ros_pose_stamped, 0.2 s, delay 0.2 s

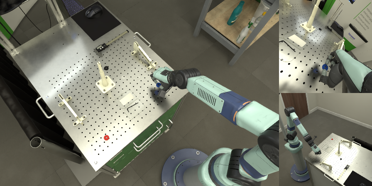R 512 -10 38, 0 1 -100, 100 0 0, 10, tips 18 29 107, 18 63 108, 6 45 64, -10 42 58, -22 41 52. Camera 246 349 914, 31 -27 -91, -66 -76 1
pose: {position: {x: 0.5118, y: -0.0095, z: 0.0383}, orientation: {x: -0.707, y: -0.707, z: -0.003, w: 0.003}}
gripper: {position: 0.0099}
thumb: {thumb_x: 0.0181, thumb_y: 0.0291, thumb_z: 0.1067}
index: {index_x: 0.0181, index_y: 0.0634, index_z: 0.1081}
middle: {middle_x: 0.0063, middle_y: 0.0447, middle_z: 0.0643}
ring: {ring_x: -0.0096, ring_y: 0.0416, ring_z: 0.0575}
little: {little_x: -0.0217, little_y: 0.0415, little_z: 0.0519}

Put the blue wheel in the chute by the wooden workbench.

pose: {position: {x: 0.5172, y: -0.0109, z: 0.0633}, orientation: {x: -0.706, y: -0.706, z: -0.035, w: 0.039}}
gripper: {position: 0.0000}
thumb: {thumb_x: 0.0180, thumb_y: 0.0318, thumb_z: 0.1051}
index: {index_x: 0.0188, index_y: 0.0595, index_z: 0.1060}
middle: {middle_x: 0.0063, middle_y: 0.0448, middle_z: 0.0643}
ring: {ring_x: -0.0097, ring_y: 0.0417, ring_z: 0.0574}
little: {little_x: -0.0212, little_y: 0.0407, little_z: 0.0524}
